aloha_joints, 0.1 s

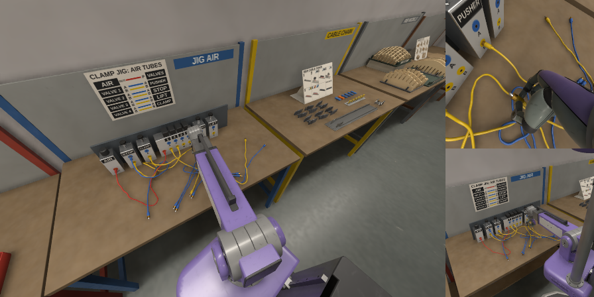R joints 19 84 73 -8 -74 95, 623 -194 76, 33 41 -85, -24 -83 -50, 0, tips 18 36 104, 19 58 103, 7 33 70, -8 28 65, -17 31 56. Torso joints 708. Base. Camera 16 118 838, 51 -45 -73, -66 -75 0
[0.330, 1.464, 0.073, -0.132, -1.297, 1.657, 0.00, 0.018, 0.036, 0.104, 0.019, 0.058, 0.103, 0.007, 0.033, 0.070, -0.008, 0.028, 0.065, -0.017, 0.031, 0.056, 0.708, 0.000, 0.000, 0.000]

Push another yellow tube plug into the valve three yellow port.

[0.286, 1.419, 0.108, -0.094, -1.245, 1.659, 0.00, 0.020, 0.051, 0.094, 0.022, 0.043, 0.094, 0.007, 0.032, 0.070, -0.008, 0.028, 0.064, -0.017, 0.031, 0.057, 0.708, 0.000, 0.000, 0.000]
